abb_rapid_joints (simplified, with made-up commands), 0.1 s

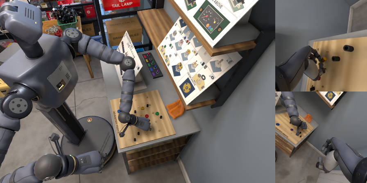R joints 36 78 -19 123 92 -73 -1, 441 -301 352, 0 0 -100, 76 64 0, 11, tips 17 28 107, 17 66 108, 6 43 74, -10 40 66, -21 39 60. L joints 71 8 -116 79 30 -77 81, 556 60 30, 5 45 -89, -99 12 0, 0, tips 18 -36 106, 19 -55 107, 6 -45 65, -10 -41 58, -21 -41 52. Torso joints 791. Base. Camera 662 -400 1082, -19 55 -81, 95 31 -1
T_ROB_R: MoveAbsJ [36.1,77.5,-19.2,122.7,91.8,-73.0,-1.4], v10, fine, tool0;
T_ROB_R: g_MoveTo 11.3;
T_ROB_R: Set_thumb [17.0,28.3,106.6];
T_ROB_R: Set_index [17.3,65.9,108.3];
T_ROB_R: Set_middle [6.4,43.3,73.9];
T_ROB_R: Set_ring [-9.6,40.1,65.7];
T_ROB_R: Set_little [-20.9,39.0,59.6];
T_ROB_L: MoveAbsJ [70.6,8.2,-115.9,79.1,29.8,-77.5,81.0], v10, fine, tool0;
T_ROB_L: g_MoveTo 0.0;
T_ROB_L: Set_thumb [17.6,-36.4,105.7];
T_ROB_L: Set_index [18.8,-54.8,107.1];
T_ROB_L: Set_middle [6.4,-44.5,64.6];
T_ROB_L: Set_ring [-10.2,-41.4,57.9];
T_ROB_L: Set_little [-21.3,-41.2,52.5];
Set_torso [790.7];
Set_base [0.0,0.0,0.0];

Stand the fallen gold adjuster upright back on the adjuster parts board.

T_ROB_R: g_MoveTo 11.6;
T_ROB_R: Set_thumb [17.0,28.4,106.6];
T_ROB_R: Set_index [17.1,65.8,108.2];
T_ROB_R: Set_middle [6.4,43.4,73.1];
T_ROB_R: Set_ring [-9.6,40.0,65.7];
T_ROB_R: Set_little [-21.3,39.1,58.9];
T_ROB_L: MoveAbsJ [70.0,8.0,-116.0,78.3,29.4,-77.0,81.2], v40, fine, tool0;
T_ROB_L: Set_thumb [18.3,-38.8,104.8];
T_ROB_L: Set_index [19.4,-51.4,105.4];
T_ROB_L: Set_middle [6.3,-44.0,65.0];
T_ROB_L: Set_ring [-10.4,-41.6,57.8];
T_ROB_L: Set_little [-20.9,-41.2,52.4];
Set_base [0.1,0.0,0.0];
